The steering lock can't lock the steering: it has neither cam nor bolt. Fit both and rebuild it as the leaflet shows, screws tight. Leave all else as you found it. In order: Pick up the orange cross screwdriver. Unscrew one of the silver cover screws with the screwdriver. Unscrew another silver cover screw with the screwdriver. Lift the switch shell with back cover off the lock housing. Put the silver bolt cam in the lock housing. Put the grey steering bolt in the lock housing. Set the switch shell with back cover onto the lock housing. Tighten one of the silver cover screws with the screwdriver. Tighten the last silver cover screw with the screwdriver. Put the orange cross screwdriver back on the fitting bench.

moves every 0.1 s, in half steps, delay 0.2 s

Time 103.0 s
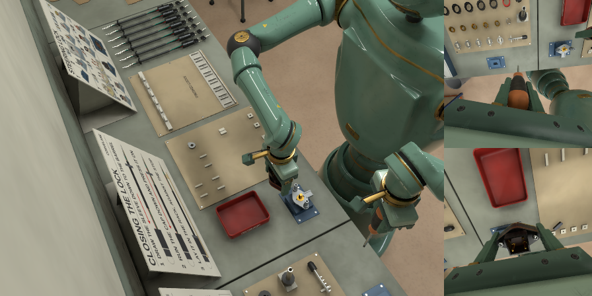C555 R523757396500600499456501590074e503696467 L573712344500600500487500599029e640666317

R394506533
R398510532500498500500
R414528527
R434546522
R461556511500500502500
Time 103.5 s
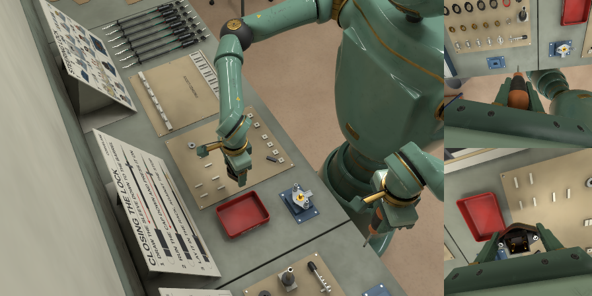C555 R495759405501600499455501589074e499696478 L573712344500600500487500599029e640666317

R484554505
R498534500
R502512500
hold
hold
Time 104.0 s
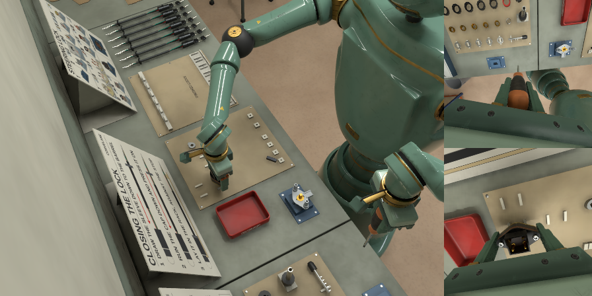C555 R484772408500600499454501589074e500702478 L573712344500600500487500599029e640666317

hold
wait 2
R500514500
R500530500
R502532500
R500522500
